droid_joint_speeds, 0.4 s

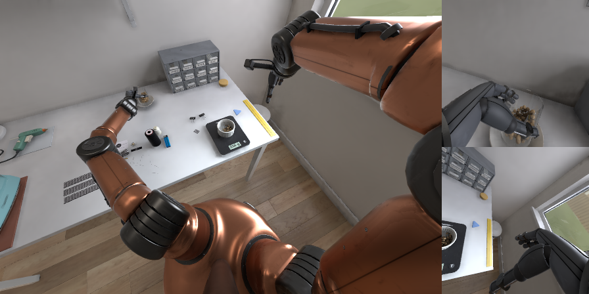R joints -53 25 -25 94 -35 44 47, 499 11 330, 0 0 -100, 100 0 0, 81, tips 13 -10 103, 18 89 104, 3 90 105, -11 90 102. L joints 76 77 73 54 33 -15 -48, 569 715 73, 86 -5 -50, -9 -99 -5, 59, tips 14 1 106, 16 -71 106, 3 -71 106, -11 -68 102. Torso joints 18. Camera 45 24 653, 50 18 -85, 34 -94 0

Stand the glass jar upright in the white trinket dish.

[0.00, 0.00, 0.00, 0.00, 0.00, 0.00, 0.00, 0.00, 0.000, 0.000, 0.000, 0.000, 0.000, 0.000, 0.000, 0.000, 0.000, 0.000, 0.000, 0.000, 0.01, 0.08, 0.08, -0.01, -0.16, 0.00, 0.03, 0.44, 0.000, 0.000, 0.000, 0.000, 0.000, 0.000, 0.000, 0.000, 0.000, 0.000, 0.000, 0.000, 0.000]
